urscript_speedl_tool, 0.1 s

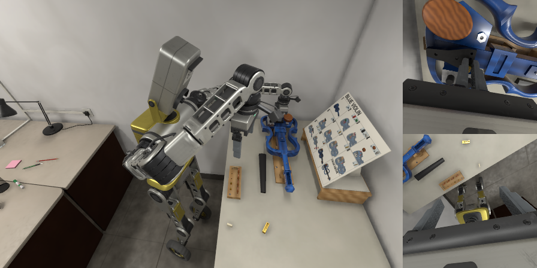R 95 436 448, 0 100 0, -47 0 -88, 110. L 431 805 1010, 0 100 0, -18 0 -98, 7. Base. Camera 931, -6 66 75, 100 9 0

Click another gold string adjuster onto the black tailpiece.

speedl(in_tool([0.000, 0.000, 0.000, 0.00, 0.00, 0.00]), a=5) # right
rq_move(0) # right
speedl(in_tool([0.000, 0.000, 0.013, 0.00, 0.00, 0.00]), a=5) # left
rq_move(254) # left
set_base([0.000, 0.000, 0.00])
